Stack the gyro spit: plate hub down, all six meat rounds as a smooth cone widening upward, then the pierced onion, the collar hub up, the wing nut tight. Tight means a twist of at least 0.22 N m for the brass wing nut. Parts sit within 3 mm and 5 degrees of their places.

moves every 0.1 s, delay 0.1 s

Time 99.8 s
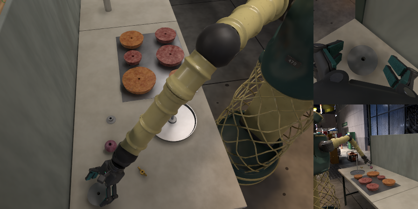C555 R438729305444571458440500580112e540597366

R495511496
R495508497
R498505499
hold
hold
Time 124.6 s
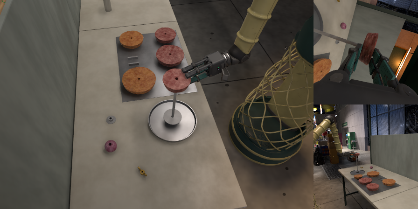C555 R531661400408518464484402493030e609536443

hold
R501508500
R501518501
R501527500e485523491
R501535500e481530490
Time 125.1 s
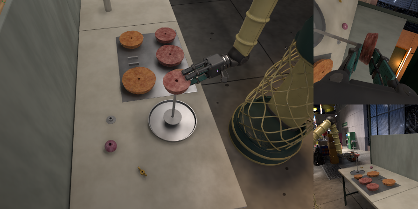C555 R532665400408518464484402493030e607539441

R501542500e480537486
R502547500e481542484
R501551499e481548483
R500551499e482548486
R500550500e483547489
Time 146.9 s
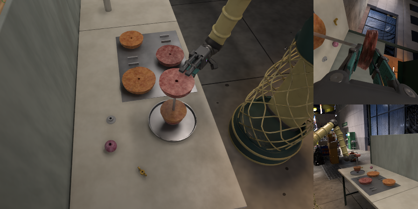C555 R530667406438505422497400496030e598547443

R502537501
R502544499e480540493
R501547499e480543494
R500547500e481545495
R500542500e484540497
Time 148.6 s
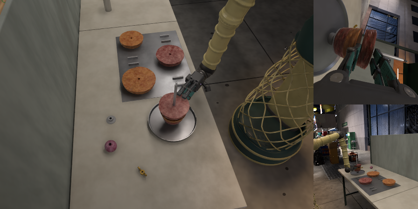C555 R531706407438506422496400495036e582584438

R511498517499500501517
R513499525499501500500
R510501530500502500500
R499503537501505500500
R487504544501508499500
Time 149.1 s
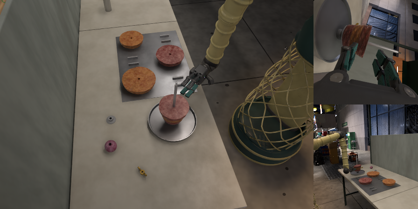C555 R536706420436506424496400495054e580584441

R482502548500509499500e483501528
R481499550500510499500
R480499551500511499500
R480501549501510499500
R479501550501510498500
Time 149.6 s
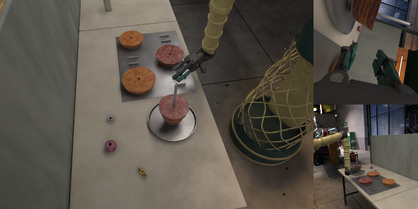C555 R526706447423508436493400496054e572585455

R478500550501511498500e488497531
R479501551501511499500
R481502552501510499500
R482502552501510499500
R483500552500511499500e492499529
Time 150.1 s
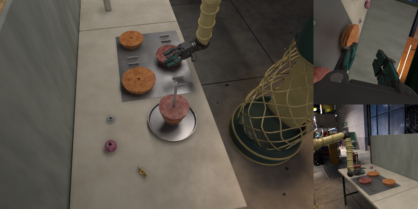C555 R514707476413511452490401496054e566585471

R483499552500511499500e492497532
R482499552501510498500e494496529
R482499551501510498500e495497526
R483499550501511499500e496497525
R481500551501511499500e496499526
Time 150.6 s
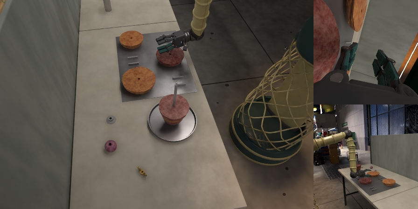C555 R504707504406514470486401497054e562584486

R479502551501510499500e496502526
R479504550501510499500e496504525
R480508547501510498500e496507523
R480515544501510498500e495515522
R480523540501509499500
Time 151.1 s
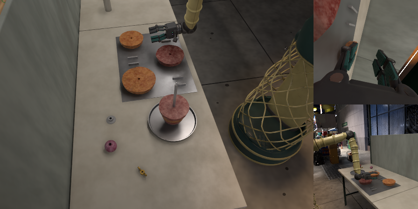C555 R493710532402516488484401498054e559586501

R482529531500507499500
R485531521500505499500
R489525512
R493516505
R497508501500501500500
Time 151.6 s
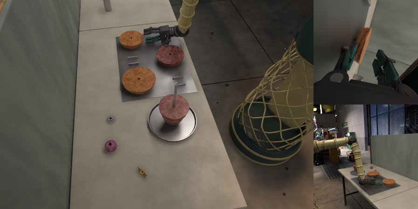C555 R484725545402517497483402500054e556601509

R500503500
hold
hold
R495503500
R491507500
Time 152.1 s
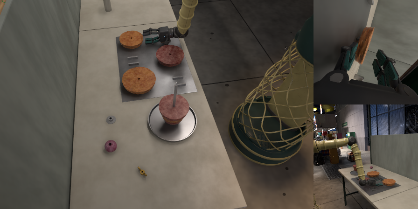C555 R483727546402517498483402500054e556603509

R488507500
R487503500
R488501500
R489499500e500501503
R493499499e500500502
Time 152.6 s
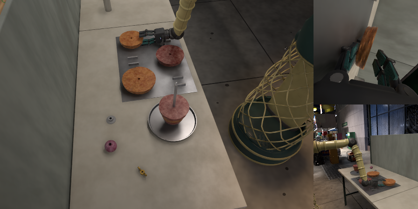C555 R477729546402517498483402500054e556607509

Re500499502
hold
R501498500501500500460
R501499500501500500460
R501499500500500500460
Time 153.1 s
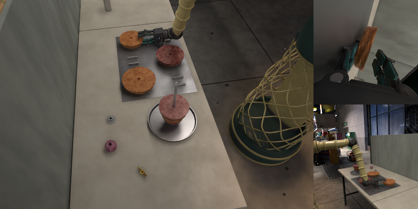C555 R475729546402518498482402499044e556607510

R500499500500500500476
hold
hold
R500499499
hold
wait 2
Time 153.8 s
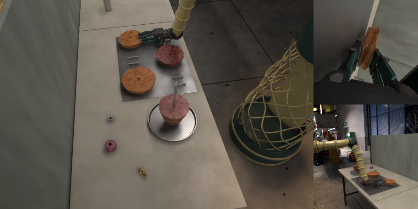C555 R475729546402517498483402499031e556607510

R499487500499500501500
R499474500499500503500
R499462500500500508500
R501455497500499512500
R506457489500498511500
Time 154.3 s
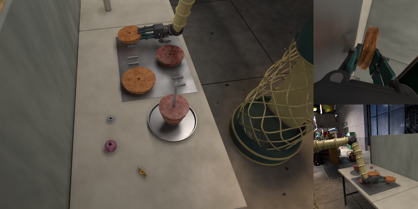C555 R475718546401511498489401499030e556601510

R510463478500497509500e504477493
R514468466500496506500
R517472458500495504500
R519473454500494502500
R520474454500494501500e509473477
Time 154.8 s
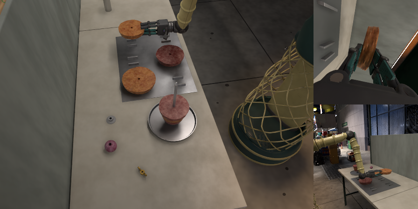C555 R482700530400502490498400499030e559587503

R521474453500494502500e510473477
R521475452499494502500e511475475
R519476451499494501500e512477475
R518475451500494501500e513477476
R520474452500494502500e514477475
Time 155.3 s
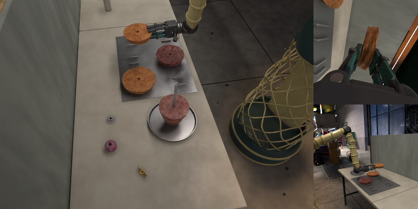C555 R493687505402503480497400499030e565571489

R523475453500494502500e516477475
R524476452500494501500e518477475
R522475452500494501500e519477476
R520474451499494502500e520477477
R518474451499494502500e521478477
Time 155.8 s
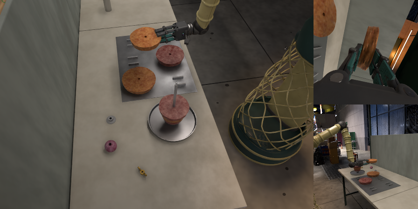C555 R504674479405504469496400498030e575557475

R516474452500494501500e523477478
R516474453500494501500e523477480
R518475452499494501500e524480480
R520478451499494501500e524482479
R521479451499494502500e524484479
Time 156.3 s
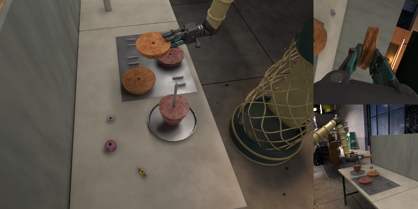C555 R514662453409505459496400498030e589543463

R522480452499494502500e524485480
R523485452500493501500e523489481
R521490452500493501500e520493480
R519496452499493501500e515499479
R517499451499494501500e513503479
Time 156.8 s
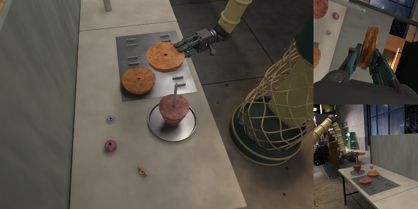C555 R525654426414506449496400497030e602535452

R515503455499494501500e510506481
R515504460499494501500e507508482
R512503473499496501500e504506487
R508502483499498501500e502505492
R504500492
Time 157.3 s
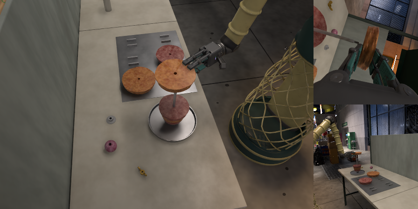C555 R533657406419506441495400496030e608536442

hold
R501498501
hold
R500499500499500502500
R500498500
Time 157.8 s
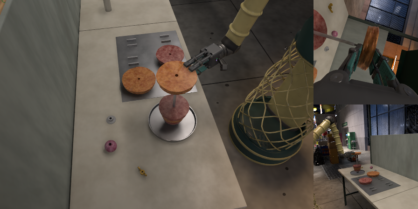C555 R533657404420506441495400496030e609537441

R501500500
R501502501
R501504501499500502500
R501505501
R502505501
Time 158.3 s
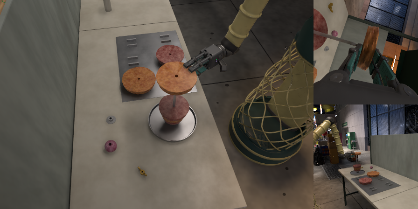C555 R533659405420505441496400497030e608538440

R502504500
R501504500
R501504500
R501504500
hold
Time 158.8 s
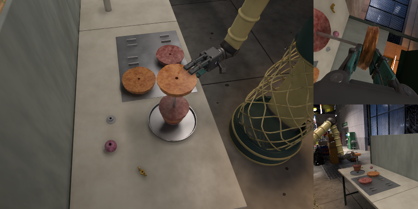C555 R534662405420505441496400497030e606541439

hold
hold
hold
R501507500
R501517500
R501527500
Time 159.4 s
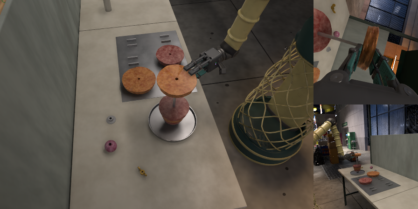C555 R534664405420505441496400497030e605543438

R501534500e481532492
R501542500499500501500e477538493
R500547500
R501544500
R502537500500500499514
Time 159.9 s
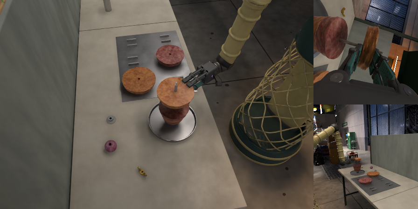C555 R534684405420504441497400497030e595563433

R502525500500500500506
R501517501
R501508501500500500500
R500502501
hold
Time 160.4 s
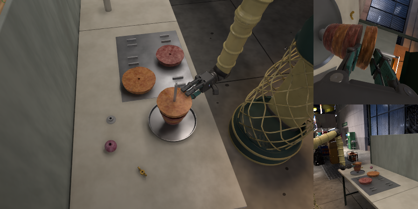C555 R534698405420505441496400497036e591576431

hold
hold
hold
R505498503
R509498507e498499503
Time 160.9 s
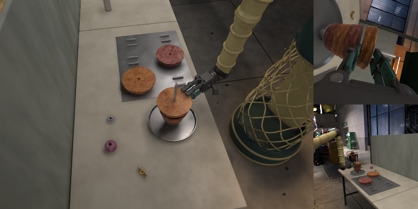C555 R534698405420505441496400497037e591576431

R513498510
R517498514500500500517
R519498519500502500500
R518500525500504500500
R512505534500510499500
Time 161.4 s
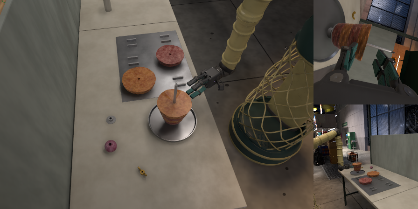C555 R542697413419505442496400497054e590575431

R506508542500515498500e484507518
R504509547500517498500e480508523
R503509550500519498500
R504509551500519498500
R504508552500519498500
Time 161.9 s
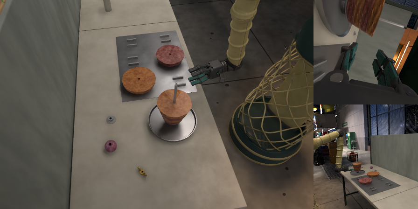C555 R546701437406509468491400499054e582578441

R504507553501519498500e481507527
R502506551501519497500e482505530
R502507549500519497500e483505530
R502508547500518498500e483506530
R503510548500519498500e484510530
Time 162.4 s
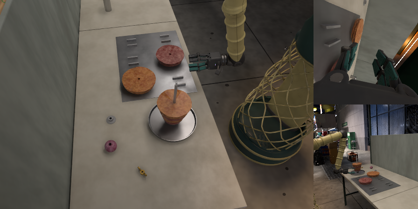C555 R547705465401514503486401502054e573582455

R503513548500519498500e484513531
R501521546501516498500e484521529
R498528542501513498500
R496530533500510498500
R496529524500506499500
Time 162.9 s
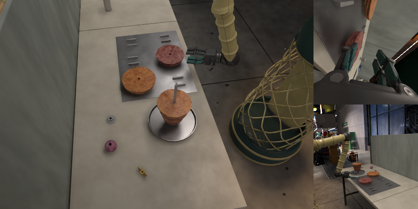C555 R548716490406517531484401505054e564591471

R497524515500503500500
R498516509500502500500
R498507504
R500502501
hold
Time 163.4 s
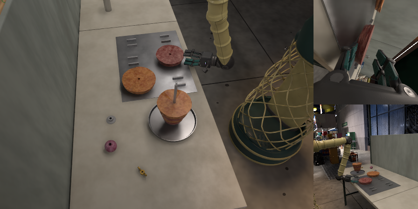C555 R546726496408517536484401506054e561602474

hold
R496505502e498504505
R491511504
R488509505
R487503506
R488500506
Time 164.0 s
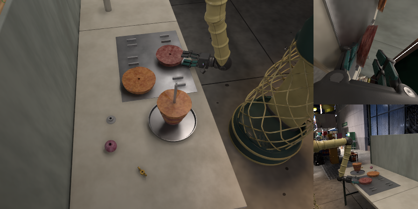C555 R543729498408517536484401506054e561604476

R489499505
R494499503
hold
R500499499
R500499499500500500460
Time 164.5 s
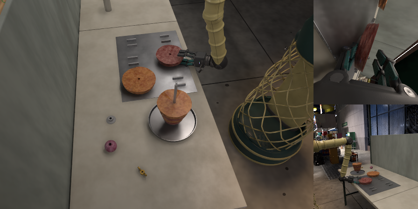C555 R538729500408517536484402506054e560603477

R500500500500500500460
R500500500500500500460
R500499500500500500469
hold
hold
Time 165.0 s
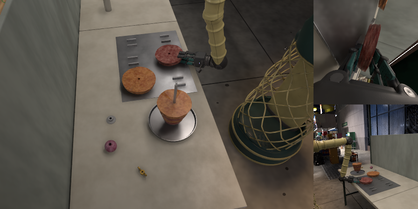C555 R538729500408517536484402506031e560603477

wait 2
R501488499500500501500
R502476499501500503500e502483501
R501463500502500507500e503477500
R498453499504499512500e505478494
R497451489504496512500e509476485
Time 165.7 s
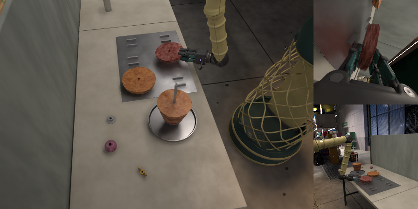C555 R538720500408514536487401505030e561596478

R498455477504493509500e511473482
R499459468502489506500
R501463465501487503500
R502464461501487502500
R502464458500487502500
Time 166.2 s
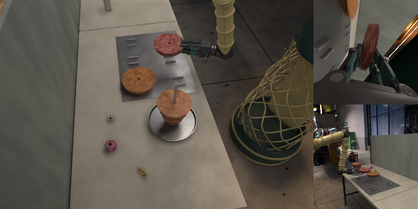C555 R537697487402503519497400500030e568578468

R501464458500486503500e521467482
R500463459500486502500
R500463461500487502500
R500461461500486503500
R501462461500486502500
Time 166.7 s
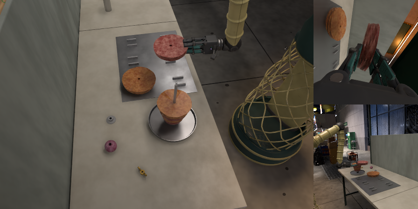C555 R537678465400505493496400499030e582557458

R501464461500486502500e527468493
R499465460499486502500
R497468459499487502500
R497473454499487502500
R498479450499487502500e518488492
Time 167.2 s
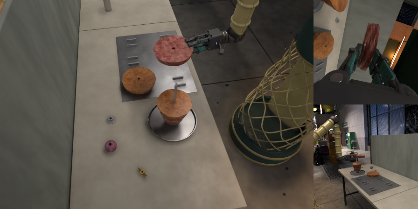C555 R537660443406506466495400498030e599537454

R499489449499488502500e511498489
R499498449499488502500e506507484
R497503453499490502500e501511484
R496504461498493502500
R498503471498495502500
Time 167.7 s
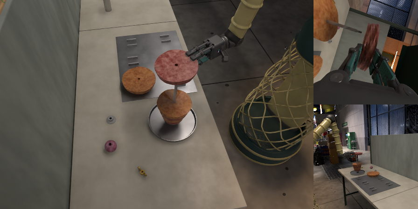C555 R536656416416506445495400496030e606534448

R499503482499496501500
R499500491
R500499497
hold
R500498500498500503500
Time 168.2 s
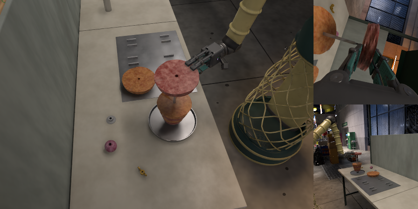C555 R535658406420506440495400496030e606536445

hold
R500498500498500502500
R501499500498500502500
R501501500498500503500
R501503500497500504500
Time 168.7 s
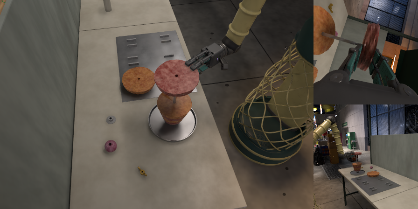C555 R535658406420504440496400497030e605537444

R501504500
R501504500
R501503500
R501503500
R501504499498500502500
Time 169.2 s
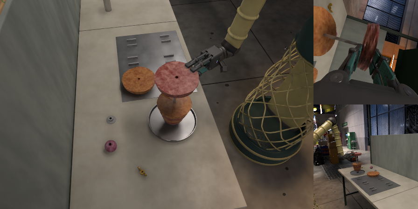C555 R535660406420502440499400499030e603541443

R501504499
R501502500499500502500
hold
hold
hold
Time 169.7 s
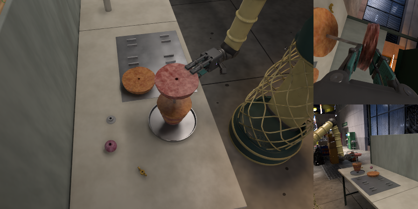C555 R535663406420501440499400499030e602543442

R500505500
R500513500
R501520499e487519496
R501524498
R501532499
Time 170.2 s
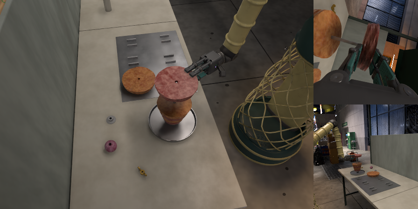C555 R535668406420501440499400499030e599549440

R500537499
R499536499
R499531500500500500515e487529495
R500522499500500500506e490521498
R500514499500500500500
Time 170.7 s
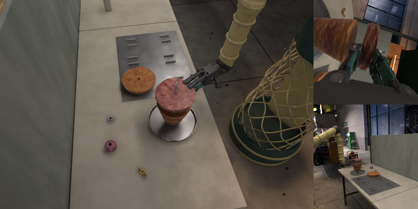C555 R535687406420501440499400499032e591567436

R501506500
hold
R501499500
hold
hold
hold
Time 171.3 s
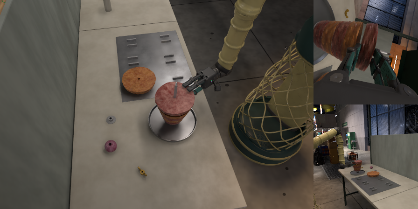C555 R535691406420501440499400499036e589570435

R505499504
R511499508
R514499511
R515498513500500501517
R515499516500501500500
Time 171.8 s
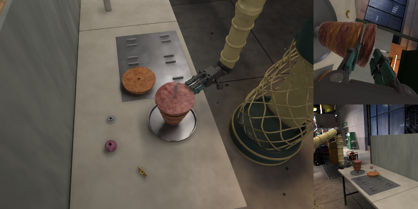C555 R539691409420501440499400499036e589570435

R511502519500503499500
R497506525500507498500e489503513
R483510530501511497500e484505520
R473516534502515497500
R468521536502517496500
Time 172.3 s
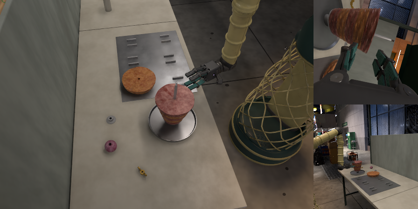C555 R538694423413505451496400499054e585571440

R466521537502518495500
R466520539502518495500e482508525
R467519539501517495500
R467521538501516495500
R469527532502514496500
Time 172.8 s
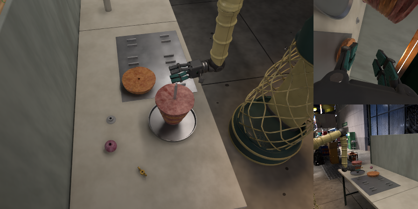C555 R519706444403513481487401499054e576577452

R470532527502511497500e485527515
R475535520501507498500e486531512
R480533514500504498500e489531508
R486525508500503499500e493525504
R492516504e496517502
